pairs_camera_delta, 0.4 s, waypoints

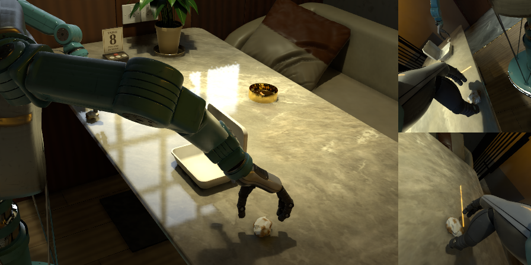R 141 181 1116, -1 87 50, 100 1 1, 72, tips 15 3 125, 21 89 126, 4 90 125. L -344 -91 1551, -1 87 49, -71 -35 61, 66, tips 15 -7 125, 21 -87 126, 4 -87 125. Camera 766, 3 -86 -50

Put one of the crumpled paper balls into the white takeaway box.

R: position x=-1 y=+32 z=+20 rotation rx=+0.2 ry=-0.1 rz=-0.4 grip=+1 thumb thumb_x=-1 thumb_y=+0 thumb_z=+0 index index_x=+0 index_y=+1 index_z=-1 middle middle_x=+0 middle_y=+0 middle_z=+0 | L: position x=+1 y=+31 z=+20 rotation rx=-0.3 ry=-0.5 rz=-0.4 thumb thumb_x=+0 thumb_y=+0 thumb_z=+0 index index_x=+0 index_y=+0 index_z=+0 middle middle_x=+0 middle_y=+0 middle_z=+0
